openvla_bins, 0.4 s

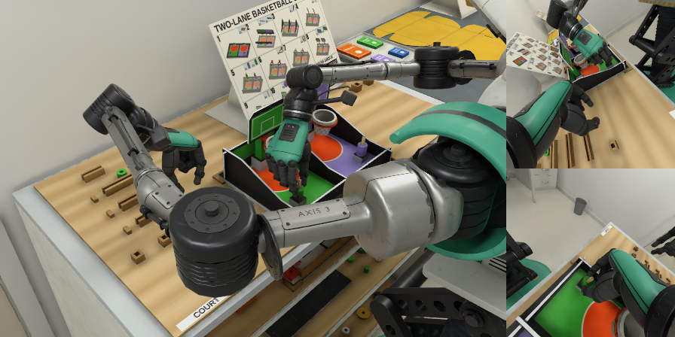R 94 37 983, 17 83 54, -51 54 -67, 10, tips 15 28 125, 15 63 126, 6 44 73, -10 41 64, -22 39 59. L -122 29 894, 10 84 54, -70 44 -56, 14, tips 15 -27 124, 15 -68 125, 7 -44 74, -10 -41 66, -21 -39 59. Base. Camera 707, 0 -78 -62

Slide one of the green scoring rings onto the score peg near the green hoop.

128 135 133 128 128 128 18 128 128 128 128 128 128 128 128 128 128 128 128 128 128 128 128 128 128 128 128 128 35 128 128 128 128 128 128 128 128 128 128 128 128 128 128 128 128 128 128
